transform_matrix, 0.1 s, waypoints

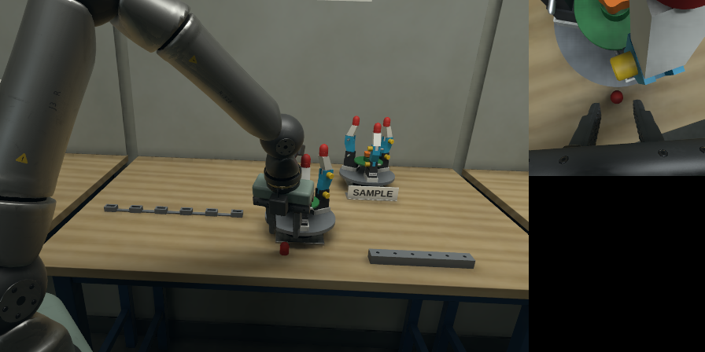R 534 -5 66, 23 14 -96, 51 -86 0, 40. Base. Camera 19 -498 465, 63 68 -37, 74 -67 3
matrix: 0.829 0.508 0.234 0.534 0.488 -0.861 0.142 -0.005 0.273 -0.004 -0.962 0.066; gripper: 0.040
base: 0.000 0.000 0.000

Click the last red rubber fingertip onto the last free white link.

matrix: 0.829 0.508 0.235 0.534 0.488 -0.861 0.142 -0.005 0.274 -0.003 -0.962 0.053
